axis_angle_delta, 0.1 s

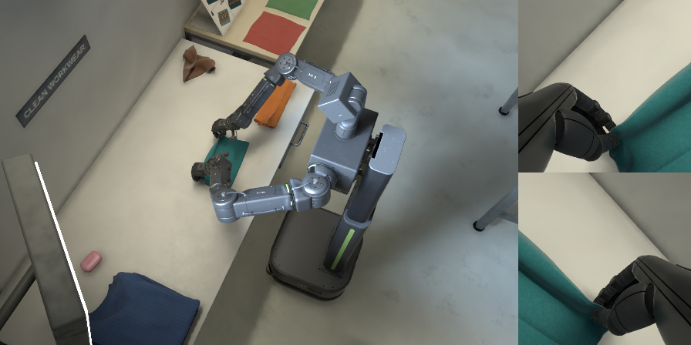R 589 -77 837, 5 0 -100, 100 8 5, 1, tips 13 33 104, 16 47 106, 4 46 105, -11 40 102, -23 42 92. L 575 138 841, 5 1 -100, -100 -7 -5, 0, tips 15 -35 103, 19 -49 106, 4 -46 105, -11 -41 102, -23 -43 92. Base. Camera 10 974 2641, 16 -46 -87, -92 -39 3

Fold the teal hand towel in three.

right position: -1.7 -0.2 1.7; rotation: 0.00 -1.00 0.00 4.4; gripper: 0.0; thumb: 0.2 1.7 -0.7; index: 0.0 -1.3 -0.5; middle: 0.0 -0.5 -0.3; ring: 0.0 0.0 0.0; little: 0.0 0.1 0.0
left position: -1.8 0.0 1.6; rotation: 0.00 -1.00 0.00 3.9; gripper: 0.0; thumb: 0.0 -1.7 -0.7; index: -0.2 1.3 -0.5; middle: 0.0 0.5 -0.2; ring: 0.0 -0.1 0.0; little: 0.0 0.0 0.0
base: 0.0 0.0 0.0
